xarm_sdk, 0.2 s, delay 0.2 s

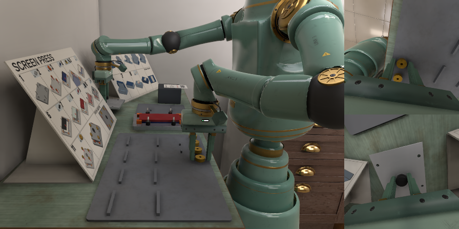R 646 -186 52, 0 0 -100, 6 100 0, 29. L 307 268 23, 0 0 -100, 100 0 0, 34. Base. Camera 429 876 334, -6 -95 -31, -100 5 5
right.set_servo_cartesian([646.4, -186.2, 52.0, -179.8, 0.0, 176.4])
right.set_gripper_position(225)
left.set_servo_cartesian([306.8, 267.7, 23.1, -180.0, -0.1, 90.0])
left.set_gripper_position(262)
base.move(0.0, 0.0, 0.0)

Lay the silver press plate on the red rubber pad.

right.set_servo_cartesian([594.6, -179.4, 91.9, -179.9, -0.1, 176.5])
right.set_gripper_position(173)
left.set_servo_cartesian([307.2, 267.8, 22.6, -180.0, -0.1, 90.1])
base.move(0.1, 0.0, 0.0)
